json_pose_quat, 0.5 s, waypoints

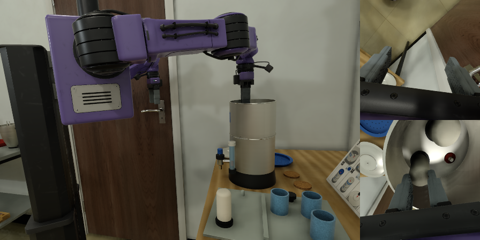R 598 -18 306, 0 0 -100, -50 -87 0, 29. L 324 386 313, 0 0 -100, 0 100 0, 94. Base. Camera 47 -699 398, 35 92 -17, 93 -37 -6
{"right": {"position": [0.598, -0.018, 0.306], "rotation": [0.000, -0.967, 0.256, -0.001], "gripper": 0.029}, "left": {"position": [0.324, 0.386, 0.313], "rotation": [0.001, -0.001, -1.000, 0.001], "gripper": 0.094}, "base": [0.000, 0.000, 0.000]}

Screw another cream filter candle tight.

{"right": {"position": [0.600, -0.019, 0.303], "rotation": [-0.003, -0.816, 0.578, 0.000], "gripper": 0.043}, "left": {"position": [0.326, 0.385, 0.312]}}
